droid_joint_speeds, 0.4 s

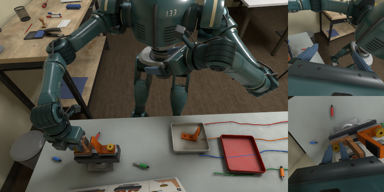R joints 85 22 -84 52 -97 90 -158, 614 -192 937, 0 0 -100, -14 99 0, 23. L joints 62 38 -35 111 -53 89 -39, 337 63 1155, -40 -77 -49, -89 45 3, 110. Torso joints 396. Base. Camera 780 153 1502, -61 -22 -76, -27 96 -7

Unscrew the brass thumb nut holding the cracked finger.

[0.00, 0.00, 0.00, -0.01, 0.00, 0.00, 0.04, 0.66, 0.00, 0.00, 0.00, 0.00, 0.00, 0.00, 0.00, 0.00, 0.000, 0.000, 0.000, 0.000]
